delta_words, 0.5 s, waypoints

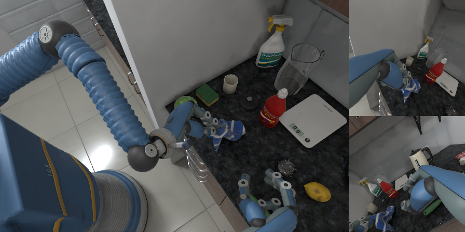R 189 705 150, -2 47 88, 100 0 2, 46, tips 26 39 198, 41 110 200, 11 111 200, -19 65 106. L 68 717 343, 72 70 6, 9 -1 -100, 0, tips 24 -64 198, 42 -79 200, 10 -79 197, -18 -69 90. Camera 865, -9 87 48, 99 10 0

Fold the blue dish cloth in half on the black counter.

R right 0 tipaway 0 open 1t500500500i500500500m500500500r500501500 L right 21 up 107 away 4 tipaway 1 cw 2 tipright 15t504482494i498507497m500503499r500500500
